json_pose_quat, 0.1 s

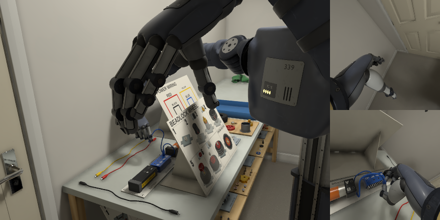R 297 -516 100, -18 25 -95, 24 95 20, 1, tips 18 35 106, 20 57 108, 7 45 63, -10 43 56, -22 42 51. L 575 236 502, 0 0 -100, -100 0 0, 96, tips 15 12 123, 21 -106 124, 4 -106 125, -13 -107 122, -28 -104 102. Camera 718 513 600, -42 -86 -31, -89 45 -4
{"right": {"position": [0.297, -0.516, 0.100], "rotation": [0.107, -0.111, -0.982, -0.113], "gripper": 0.001, "thumb": [0.018, 0.035, 0.106], "index": [0.020, 0.057, 0.108], "middle": [0.007, 0.045, 0.063], "ring": [-0.010, 0.043, 0.056], "little": [-0.022, 0.042, 0.051]}, "left": {"position": [0.575, 0.236, 0.502], "rotation": [0.000, 0.707, -0.707, 0.000], "gripper": 0.096, "thumb": [0.015, 0.012, 0.123], "index": [0.021, -0.106, 0.124], "middle": [0.004, -0.106, 0.125], "ring": [-0.013, -0.107, 0.122], "little": [-0.028, -0.104, 0.102]}}

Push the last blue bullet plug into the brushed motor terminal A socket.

{"right": {"position": [0.268, -0.517, 0.104], "rotation": [0.179, -0.154, -0.966, -0.110], "gripper": 0.000, "thumb": [0.019, 0.042, 0.103], "index": [0.020, 0.049, 0.104], "ring": [-0.010, 0.043, 0.055], "little": [-0.021, 0.041, 0.051]}, "left": {"rotation": [0.000, 0.708, -0.706, 0.000]}}
